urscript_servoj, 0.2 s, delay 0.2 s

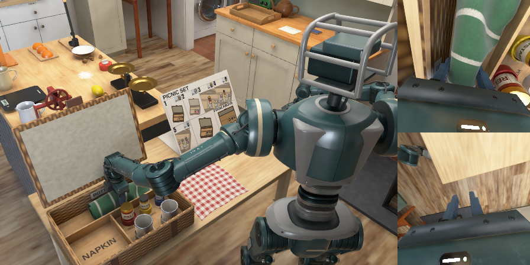R joints 81 22 -98 84 82 -77 -64, 490 -72 127, 0 1 -100, 80 60 1, 26. L joints 118 124 -133 77 79 -60 -90, 141 706 47, 11 9 -99, -77 -62 -15, 55. Torso joints 458. Base. Camera -848 415 1102, 80 -2 -60, -2 -100 1
servoj([1.4057, 0.3826, -1.7112, 1.4619, 1.4394, -1.3456, -1.1096]) # right
rq_move(194) # right
servoj([2.0513, 2.1570, -2.3149, 1.3380, 1.3786, -1.0469, -1.5715]) # left
rq_move(127) # left
set_torso([0.458])
set_base([0.000, 0.000, 0.0000])

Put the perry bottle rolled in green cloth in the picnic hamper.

servoj([1.4081, 0.3797, -1.7099, 1.4599, 1.4417, -1.3494, -1.1091]) # right
servoj([2.0838, 2.1533, -2.3584, 1.3100, 1.3791, -1.0296, -1.5817]) # left
rq_move(150) # left
set_torso([0.457])
